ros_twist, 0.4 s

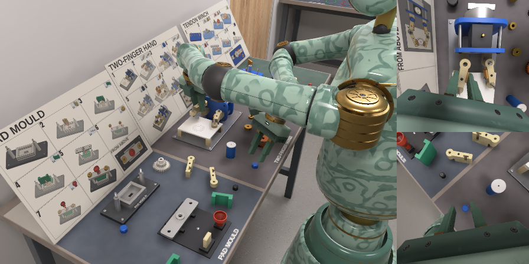R 324 91 853, 21 38 -90, 87 -49 0, 34. L 593 -27 881, -3 -20 -98, -98 21 -1, 19. Base. Camera 70 906 1539, 40 -71 -58, -87 -49 0

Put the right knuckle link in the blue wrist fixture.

right_twist: {linear: {x: 0.000, y: 0.000, z: 0.000}, angular: {x: 0.00, y: 0.00, z: 0.00}}
right_gripper: {position: 0.034}
left_twist: {linear: {x: -0.001, y: -0.001, z: -0.030}, angular: {x: 0.00, y: 0.00, z: 0.00}}
left_gripper: {position: 0.000}
cmd_vel: {linear: {x: 0.000, y: 0.000}, angular: {z: 0.000}}
